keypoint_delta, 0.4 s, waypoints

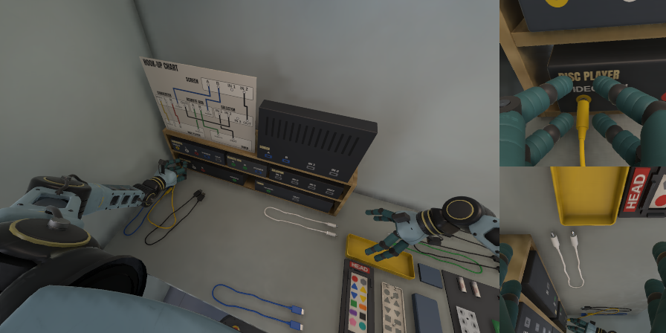R 375 598 254, -47 87 18, -36 0 -93, 112, tips 19 -66 131, 19 66 131, -19 66 131, -19 -66 131. L -297 663 583, 32 32 89, 93 8 -36, 16, tips 19 16 131, 19 -16 131, -19 -16 131, -19 16 131. Base. Head 26 49. Camera 1520, 0 75 66, 100 0 0

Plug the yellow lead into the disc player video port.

R500500500500500500500500500i500500500r500500500 L498501491495500501504501498t500500500i500500500m500500500r500501500 B500500500 E500500
